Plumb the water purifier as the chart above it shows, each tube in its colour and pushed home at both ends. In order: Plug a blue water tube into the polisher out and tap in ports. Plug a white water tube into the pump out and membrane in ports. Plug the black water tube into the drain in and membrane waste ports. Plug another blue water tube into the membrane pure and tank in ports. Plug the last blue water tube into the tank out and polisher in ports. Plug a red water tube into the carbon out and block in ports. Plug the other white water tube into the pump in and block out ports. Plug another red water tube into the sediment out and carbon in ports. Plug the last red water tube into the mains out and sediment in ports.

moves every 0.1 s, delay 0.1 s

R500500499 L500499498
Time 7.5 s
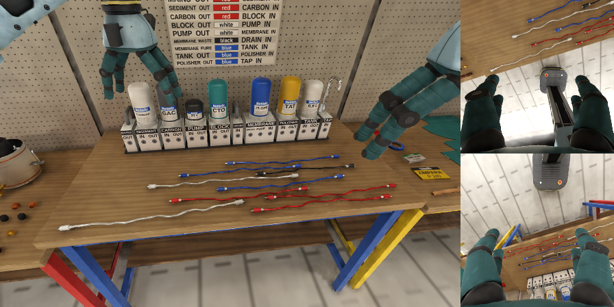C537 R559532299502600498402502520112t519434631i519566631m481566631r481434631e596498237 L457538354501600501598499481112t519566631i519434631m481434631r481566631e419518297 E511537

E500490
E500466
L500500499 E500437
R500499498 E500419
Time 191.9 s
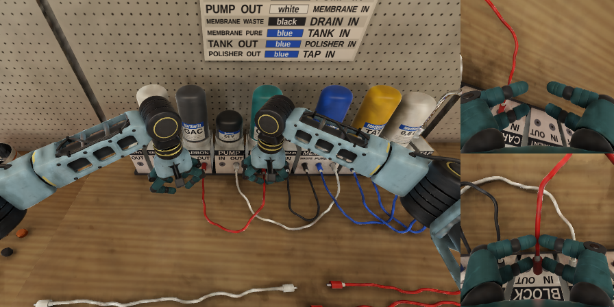C545 R524617344502600501400502504002t519491609i519509609m481513608r481487609e584568297 L465614334500600499410500456022t519519609i519481609m481481609r481519610e403569288 E500545

R495503500500498500500 L483503479499478500500
R496503500500498500500 L483503479499478500500
R496503501 L483502478499478500500
R497503501 L482503477499478500500
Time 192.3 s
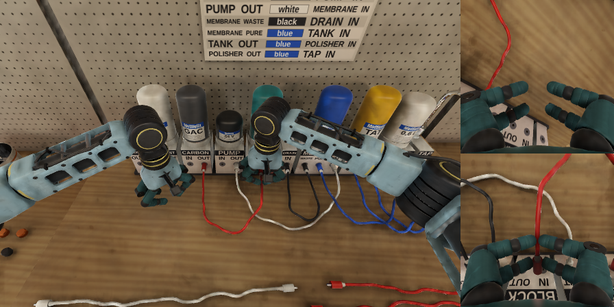C545 R523618344503600501400503501002t519491609i519509609m481513608r481487609e583568298 L460615328501600499422500438022t519519609i519481609m481481609r481519610e398570284 E500545

R497503500 L481503477500478500500
R498504501 L480504477500479501500e480496480
R498505502 L479504478500479501500t500499500r500499500
R498506503 L479505478499479500500
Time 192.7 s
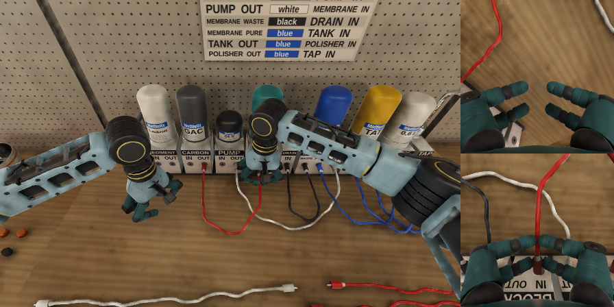C545 R522619345503600501400503501002t519491609i519509609m481513608r481487609e581569298 L454616321501600499439500421022t519519609i519481609m481481609r481519610e392570277 E500545

R498507504 L479507477499479500500
R498507504 L479508476499479500500
R499508504 L480509475499479500500
R499509504 L481511475499479500500
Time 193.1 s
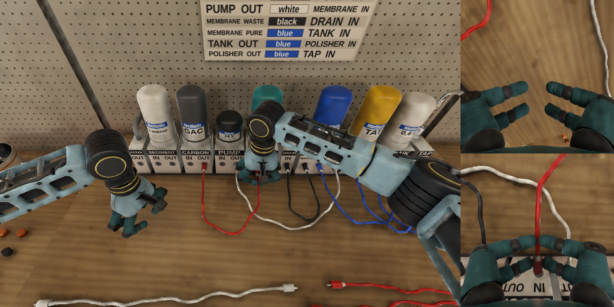C545 R521621346503600501400503501002t519491609i519509609m481513608r481487609e580569299 L447618314502600499459500409021t519519609i519481609m481481609r481518609e386568269 E500545

R500510505 L483514474499479500500
R500511506 L484518473500479500500
R501511506e494500501 L486521473500480500500
R501510505 L488521476500483500500
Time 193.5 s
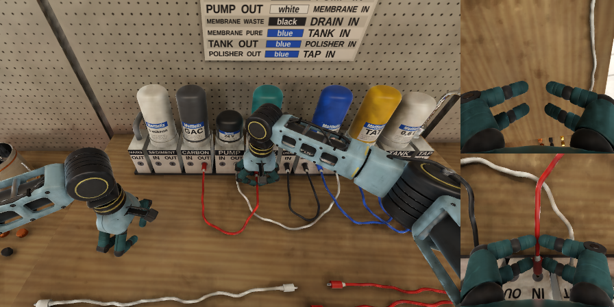C544 R521625348503600500400503501002t519491609i519509609m481513608r481487609e578570299 L441623305502600499485500401021t519518609i519481609m481481609r481518609e379565258 E500545

R501507504 L491519481499486500500
R501505502 L495513488
L498507494
hold
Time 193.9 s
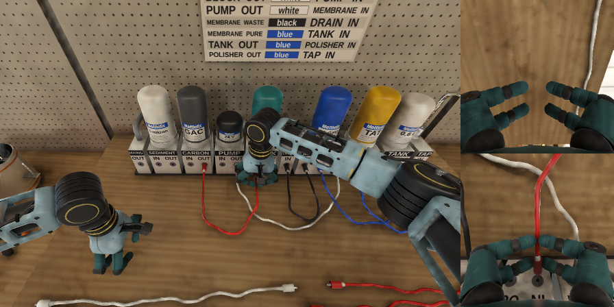C544 R521628350503600501400503501002t519491609i519509609m481513608r481487609e577571299 L438630299502600499499499400021t519518609i519481609m481481609r481518609e378565254 E500545

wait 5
R501499499
hold
hold
R501497501
R501495502
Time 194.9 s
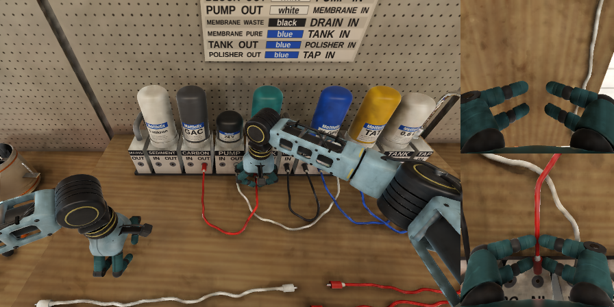C544 R521628350503600501400503501002t519491609i519509609m481513608r481487609e577571299 L438630299502600499500499400021t519518609i519481609m481481609r481518609e378565254 E500545

R501496504
R501497505
R501499506
R501499507
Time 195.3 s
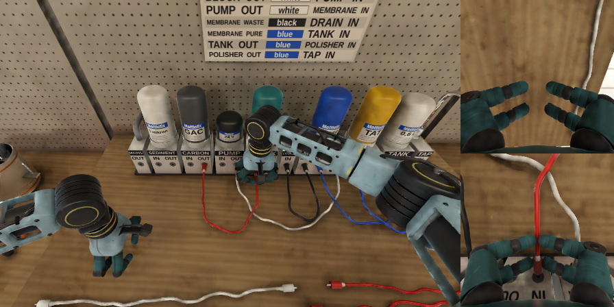C544 R521627352503600501400503501002t519491609i519509609m481513608r481487609e576570299 L438630299502600499500499400021t519518609i519481609m481481609r481518609e378565254 E500545

R501499506
R501499504
R501499502
hold
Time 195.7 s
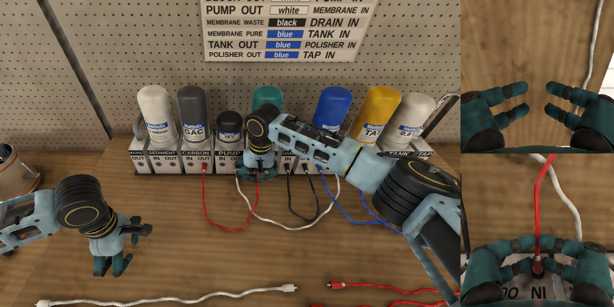C544 R521627354503600501400503501002t519491609i519509609m481513608r481487609e574570300 L438630299502600499500499400021t519518609i519481609m481481609r481518609e378565254 E500545

hold
hold
R500500501t500504498i500494496m500495497r500505497
R500500502t500504497i500493495m500494496r500506496
R500500503
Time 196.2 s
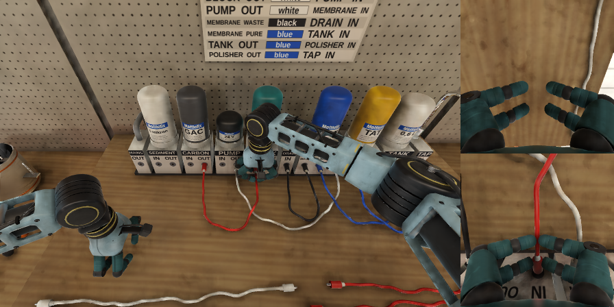C544 R521627354503600501400503501001t519492609i519509609m481513608r481487609e574570300 L438630299502600499500499400021t519518609i519481609m481481609r481518609e378565254 E500545

R501500504t500504497
R501500505
R501500506
R501500506
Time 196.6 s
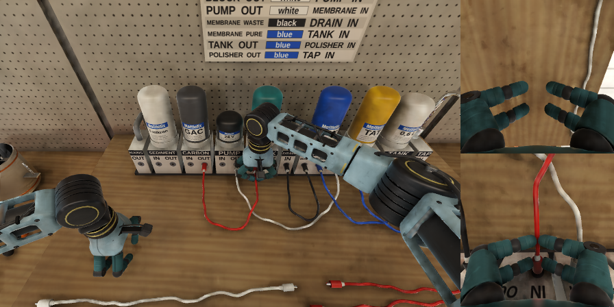C544 R521627355503600501400503501001t519492609i519509609m481513608r481487608e573570301 L438630299502600499500499400021t519518609i519481609m481481609r481518609e378565254 E500545

R501500507
R502500507t500504498i500494496m500496498r500504498
R502499507t500503498i500496497m500497499r500503498
R502499506r500503499
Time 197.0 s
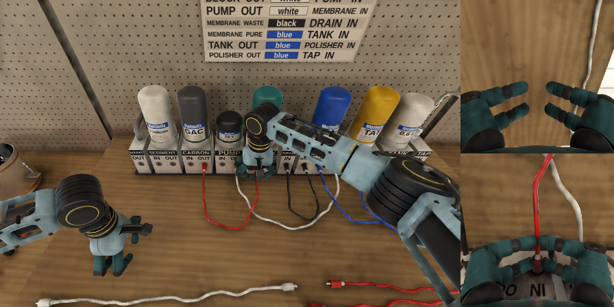C544 R521627357503600501400502501001t519492609i519509609m481512607r481488608e572570301 L438630300502600499500499400021t519518609i519481609m481481609r481518609e378565255 E500545

hold
hold
hold
hold
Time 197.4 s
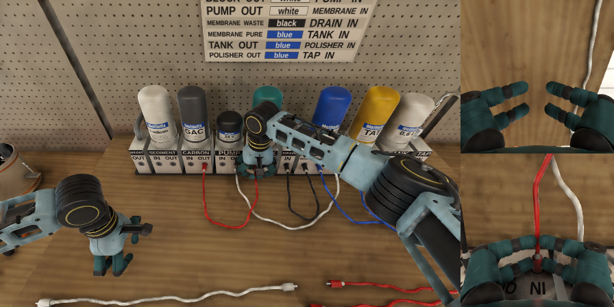C544 R521627357503600501400503500001t519492609i519509609m481513608r481487608e572570302 L438630300502600499500499400021t519518609i519481609m481481609r481518609e378565255 E500545

R502500501
R502500500
R502500498
R502500497
R502499497
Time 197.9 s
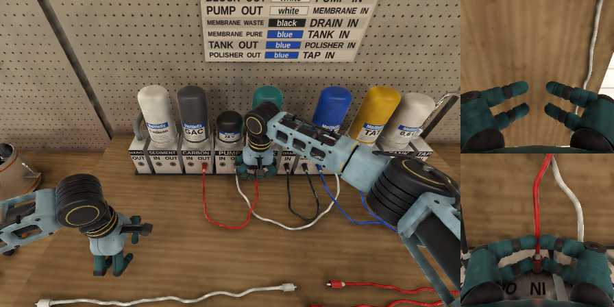C544 R521627357502600501400502501001t519492609i519509609m481513608r481487608e572570301 L438630299502600499500499400021t519518609i519481609m481481609r481518609e378565255 E500545

R501499496i500495497
Ri500494496m500496498r500504498
hold
Ri500495497m500497499r500503499
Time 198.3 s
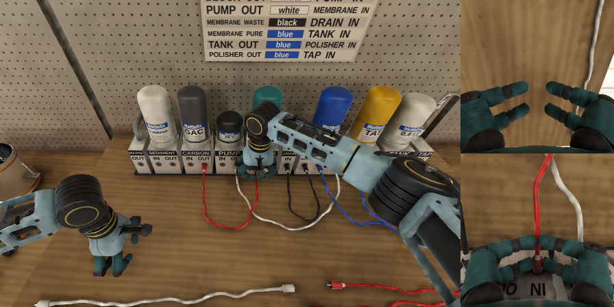C545 R521627355503600501400503501001t519492609i519509609m481513608r481488608e573570300 L438630299502600499500499400021t519518609i519481609m481481609r481518609e378565254 E500545

hold
hold
R501499496t500503498r500503498
R501500495
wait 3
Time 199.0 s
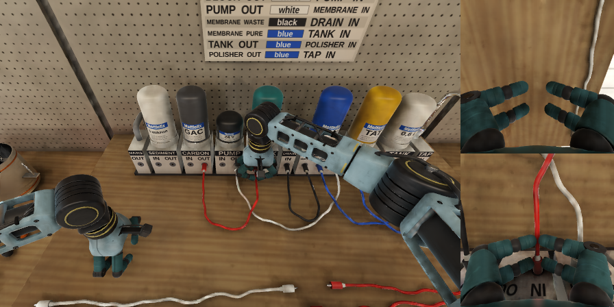C545 R521627355503600501400503501001t519492609i519509609m481513608r481488608e574570300 L438630299502600499500499400021t519518609i519481609m481481609r481518609e378564253 E500545

R501500498
R501500499t500500499i500498498m500499499r500501499
Rt500495500i500504499m500502500r500497500
Rt500491500i500508500m500505501r500495501
Rt500492500i500508499r500495501
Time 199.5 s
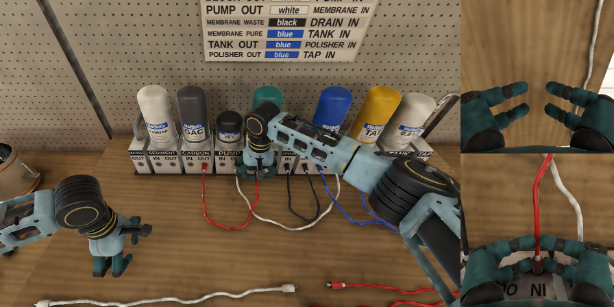C545 R521627355503600501400503501005t519489609i519511609m481514608r481487608e573570300 L438630299502600499500499400021t519518609i519481609m481481609r481518609e378564254 E500545

Ri500506500m500504501
hold
Ri500501500m500501500
hold
R500495499t500499500i500501500m500501500r500499500
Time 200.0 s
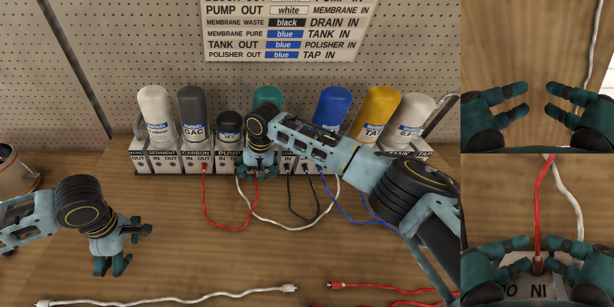C544 R521627355503600501400503501019t519482609i519518609m481518609r481483609e573570300 L438630299502600499500499400021t519518609i519481609m481481609r481518609e378565254 E500545

R500488499501499501500
R501480496501500501500t500499500r500499500
R502474492500502501500r500499500
R503471483499507500500
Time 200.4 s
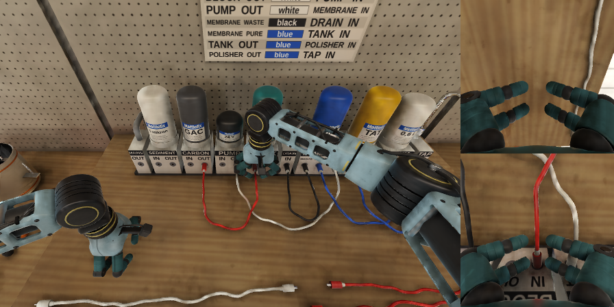C545 R521624355502600502400502501021t519481609i519519609m481519609r481482609e574569300 L438630299502600499500499400021t519518609i519481609m481481609r481518609e378565254 E500545

R504472472498513500500
R506478465497518500500e523496494
R509486463497521500500
R512492466498522500500
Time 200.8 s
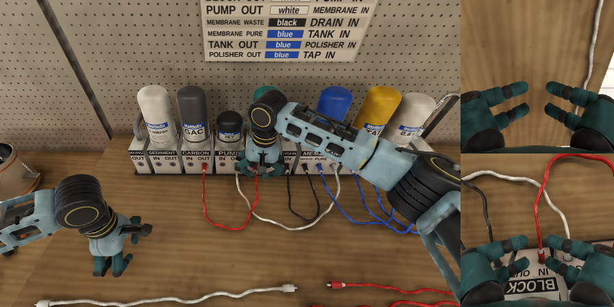C544 R522615347502600500401502515021t519481609i519519609m481519609r481481609e580567299 L438630299502600499500499400021t519518609i519481609m481481609r481518609e378565254 E500545

R515496471498521500500
R517499475499521500500
R518500478499521500500
R518501480499521500500
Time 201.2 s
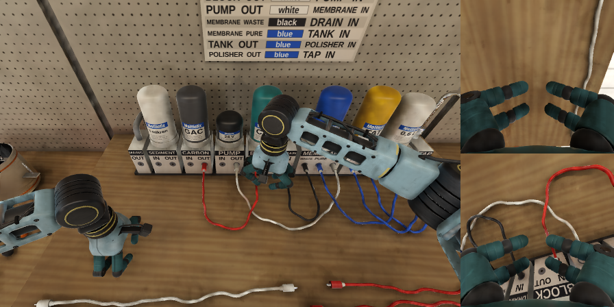C544 R526614338501600499407502537021t519481609i519519609m481519609r481481609e587568296 L438630299502600499500499400021t519518609i519481609m481481609r481518609e378565254 E500545

R519501481499521500500
R520501482499521501500
R522501483499521500500
R523502484499520500500
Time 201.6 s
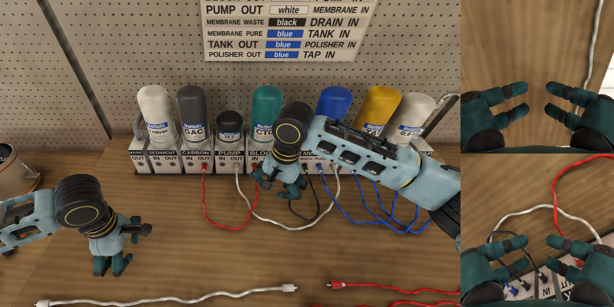C544 R532614332500600498418501558021t519481609i519519609m481519609r481481609e594569292 L438630299502600499500499400021t519518609i519481609m481481609r481518609e378565254 E500545

R524502484500520500500
R524503483500520500500
R524503482500521500500
R523504482499521500500
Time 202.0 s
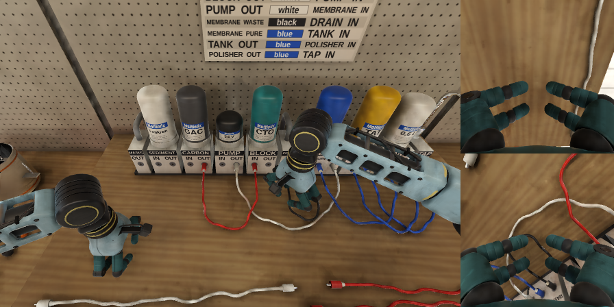C544 R540615326500600498436501577021t519481609i519519609m481519609r481481609e603570286 L438630299502600499500499400021t519518609i519481609m481481609r481518609e378565254 E500545

R523504481499521500500
R524506479499520500500
R524509477499520500500
R525513475500520500500
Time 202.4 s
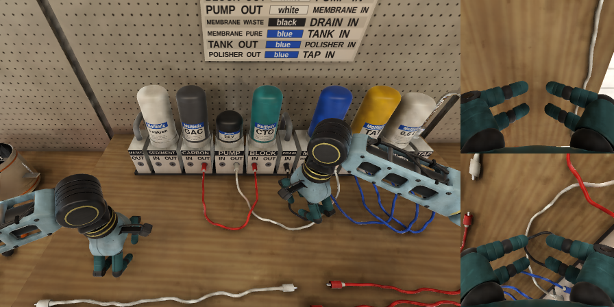C544 R546617321499600498452501588021t519481609i519519609m481519609r481481609e608570281 L438630299502600499500499400021t519518609i519481609m481481609r481518609e378565254 E500545

R526517474500520500500e523495472
R527521473500520500500e523493469
R527523472499520500500
R525522472499519500500
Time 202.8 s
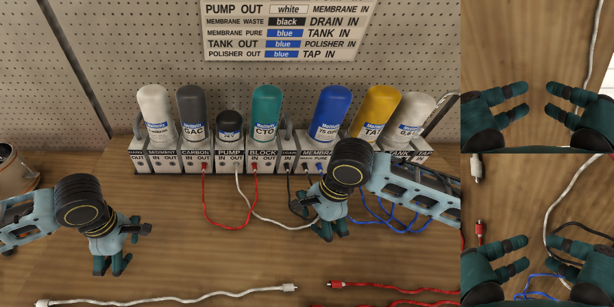C544 R553622313499600499473501596021t519481609i519519609m481519609r481481609e616569271 L438629299502600499500499400021t519518609i519481609m481481609r481518609e377565254 E500545

R521519475499516500500
R515514481500511500500
hold
R504503495
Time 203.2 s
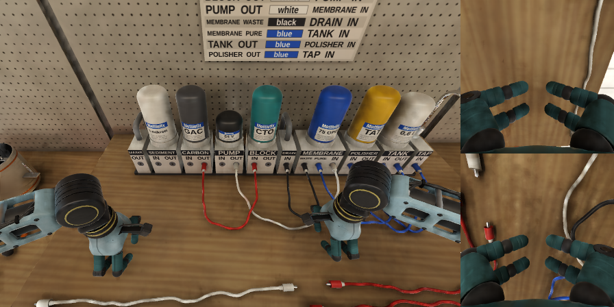C544 R560628306498600498490501599021t519481609i519519609m481519609r481481609e621567262 L438630299502600499500499400021t519518609i519481609m481481609r481518609e377565254 E500545

hold
hold
hold
B498503500
B491512500
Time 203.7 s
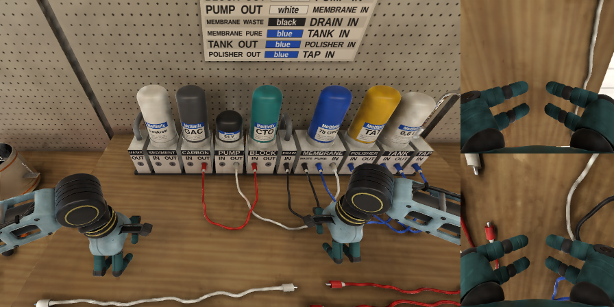C544 R560629306498600498491502600021t519481609i519519609m481519609r481481609e622566261 L438630299502600499500499400021t519518609i519481609m481481609r481518609e377565254 E500545

R499499498 B482524500
L496500496501500500500 B473535500
B468543500
B465547500
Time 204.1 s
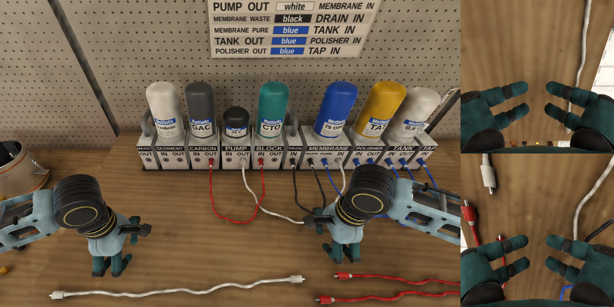C545 R559629305498600498491502600021t519481609i519519609m481519609r481481609e620566260 L437629298502600499500499400021t519518609i519481609m481481609r481518609e376564252 E500545

L500500500 B466545500
B470540500
B477531500
B485520500
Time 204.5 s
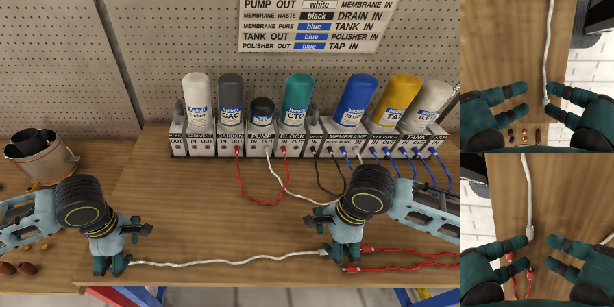C544 R561629306499600498491501600021t519481609i519519609m481519609r481481609e622567261 L438630300502600499500499400021t519518609i519481609m481481609r481518609e377565254 E500545

L503499501
hold
hold
hold
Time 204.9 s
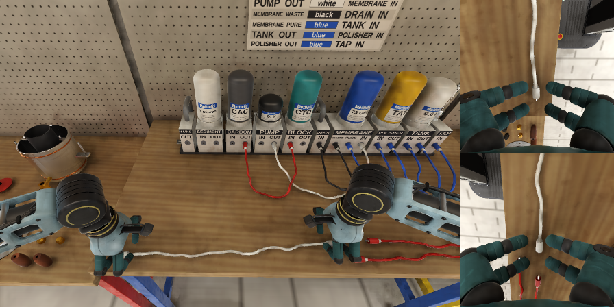C544 R561629306498600498491502600021t519481609i519519609m481519609r481481609e622566261 L438630299502600499500499400021t519518609i519481609m481481609r481518609e378565255 E500545

hold
hold
hold
hold
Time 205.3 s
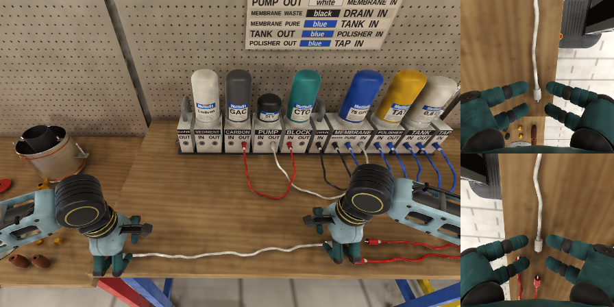C544 R560629306498600498491501600021t519481609i519519609m481519609r481481609e622566261 L438630299502600499500499400021t519518609i519481609m481481609r481518609e378565254 E500545

R500502500500501500500 L501502500500499500500
R499504500 L500505500500498500500
R498508501500502500500 L499509500500496500500
R498512502500503500500 L499512501500495500500
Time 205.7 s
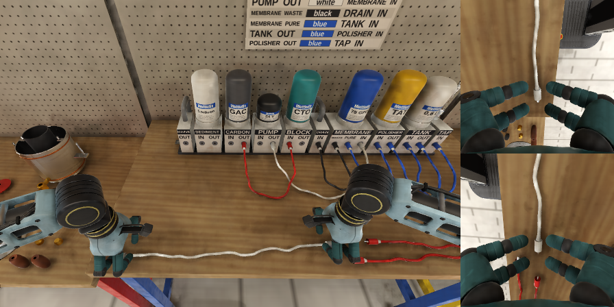C544 R560629306498600498491502600021t519481609i519519609m481519609r481481609e622567261 L438630299502600499501499400021t519518609i519481609m481481609r481518609e377565254 E500545

R498514502500503500500 L499514501500495501500
R499515501500503500500 L499515501
R500514500 L500516500500498500500
R500514499 L499515499
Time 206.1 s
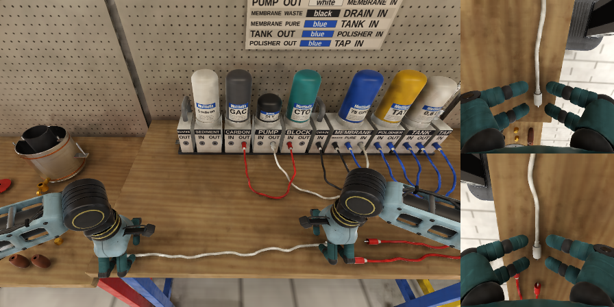C544 R559633307498600498494502600021t519481609i519519609m481519609r481481609e621569262 L438634300501600499506499400021t519518609i519481609m481481609r481518609e378567255 E500545

R500514499 L500515498501499500500
R499514499 L500514498
R500512499 L500513498
R500510499 L500510499
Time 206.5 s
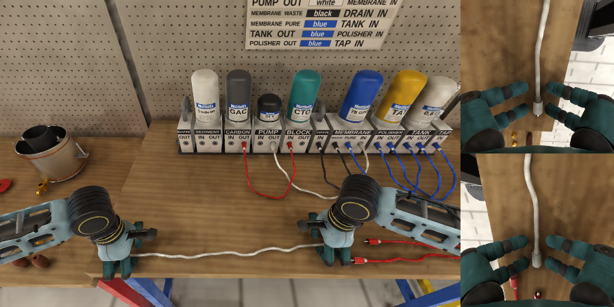C544 R559638307498600498495502600021t519481609i519519609m481519609r481481609e620570262 L438639300501600499507499400021t519518609i519481609m481481609r481518609e379568255 E500545

R500506499
L501503499
Lr500501500
hold
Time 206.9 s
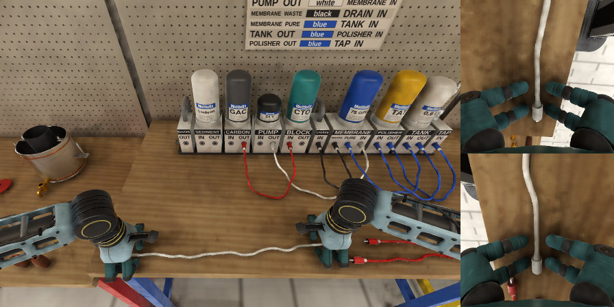C544 R559641307498600498495502600021t519481609i519519609m481519609r481481609e620571263 L437642300501600500507500400021t519518609i519481609m481481609r481518609e379569255 E500545

Rr500500501 Lt500501501
Li500500501
Lm500500501r500501501
R498502499
Rt500499501
hold
Rt500504501i500496501m500496501r500504501 Lt500496501i500504501m500505501r500496501
hold
Rt500505500i500495500m500495500r500504500 Lt500496500i500505500r500496500
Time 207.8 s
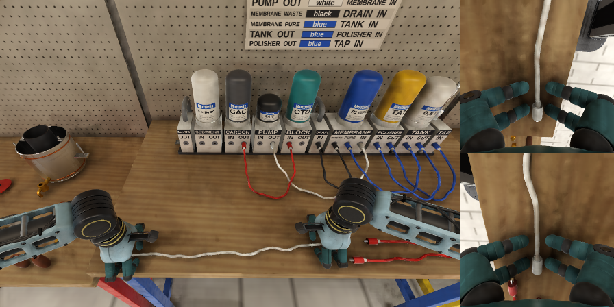C544 R559641307498600498495502600018t519483609i519517609m481517609r481483609e620571263 L438642300501600500507500400018t519517609i519483609m481483609r481517609e379569256 E500545

Rt500505500i500495500m500495500r500505500 Lt500495500i500505500m500505500r500495500
Rt500505500i500495500m500495500r500505500 Lt500495500i500505500m500500501r500500501
Rt500505500i500495500m500501500r500499500 Lm500499500
Rt500505500i500495500 Lt500496501i500504501
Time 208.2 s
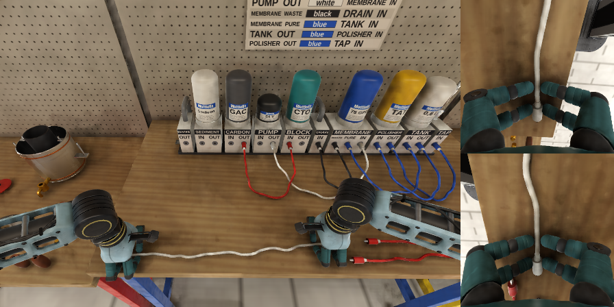C544 R559641307498600498495502600006t519489609i519512609m481514609r481487609e620571263 L438642300501600500507500400006t519511608i519489608m481486609r481514609e379569256 E500545

Rt500505500i500495500m500501500 Lt500496501i500504501
Rt500505500 Lt500496501i500504501r500501501
Rt500500499i500499500m500499500r500501500 Li500503500
Rt500502498i500496497m500495498r500505498 Lt500499499i500503498m500503499r500497499
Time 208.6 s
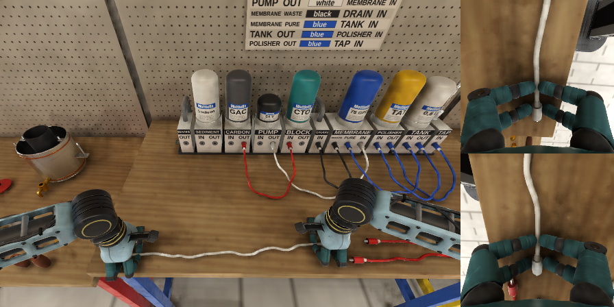C544 R559640307498600498495501600001t519492610i519510610m481515609r481485608e620571263 L438641300501600500507500400001t519508610i519490609m481485609r481515609e379569256 E500545

Ri500495497 Lt500497498i500505497m500505498r500495498
hold
Lt500497498r500496498
hold
R500499498 L500500499
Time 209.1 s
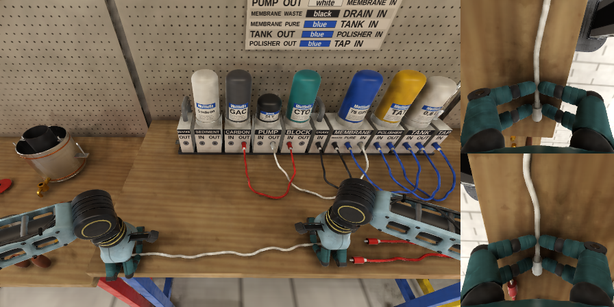C544 R559641307498600498495502600001t519492609i519509609m481513608r481486608e620571263 L438642300501600500507500400001t519508609i519491609m481486608r481513609e379569256 E500545

R500495498 L500496499
R500491498 L500492498
R500488499 L499488498
R500487499t500503498 L499486497
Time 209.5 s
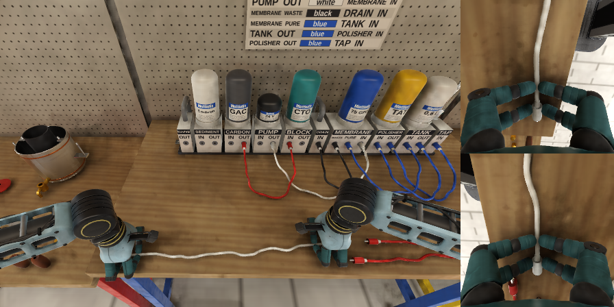C544 R559640306498600498495502600001t519492609i519509609m481513609r481487608e620571262 L438641300501600500507499400001t519508609i519491609m481486609r481513609e379569255 E500545

R499486498 L499486498
R499489498 L500490499
hold
hold
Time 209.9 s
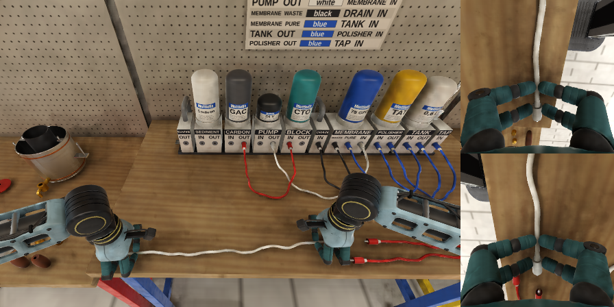C544 R559635306498600498495502600001t519492609i519509609m481513609r481487608e621570262 L437637299501600500507500400001t519508609i519491609m481487609r481513609e378567254 E500545

L500499499
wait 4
R500500500
hold
hold
R500500499
hold
